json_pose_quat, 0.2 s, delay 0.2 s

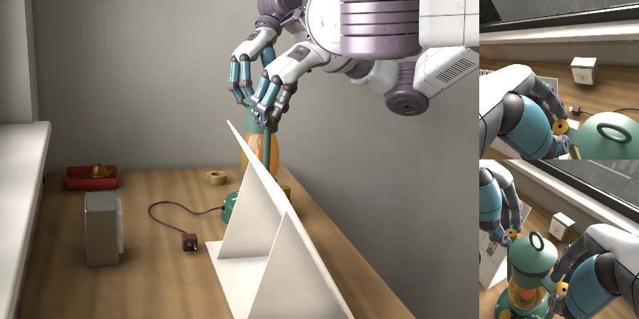R 603 -363 262, -13 24 -96, 86 50 1, 18, tips 22 41 152, 33 77 153, 9 81 154. L 598 -209 260, 20 -19 -96, -70 -71 0, 20, tips 22 -39 152, 34 -81 154, 9 -79 153. Base. Camera 823 1136 598, -11 -95 -30, -99 11 3
{"right": {"position": [0.603, -0.363, 0.262], "rotation": [0.119, -0.493, -0.859, -0.072], "gripper": 0.018, "thumb": [0.022, 0.041, 0.152], "index": [0.033, 0.077, 0.153], "middle": [0.009, 0.081, 0.154]}, "left": {"position": [0.598, -0.209, 0.260], "rotation": [0.051, 0.916, -0.378, 0.128], "gripper": 0.020, "thumb": [0.022, -0.039, 0.152], "index": [0.034, -0.081, 0.154], "middle": [0.009, -0.079, 0.153]}, "base": [0.000, 0.000, 0.000]}

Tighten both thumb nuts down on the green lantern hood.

{"right": {"position": [0.603, -0.362, 0.262], "rotation": [0.116, -0.545, -0.827, -0.076], "gripper": 0.016, "thumb": [0.021, 0.041, 0.153], "index": [0.033, 0.076, 0.155], "middle": [0.009, 0.077, 0.153]}, "left": {"position": [0.598, -0.207, 0.260], "rotation": [0.062, 0.881, -0.452, 0.124], "gripper": 0.017, "thumb": [0.022, -0.041, 0.152], "index": [0.034, -0.078, 0.154], "middle": [0.009, -0.078, 0.153]}}
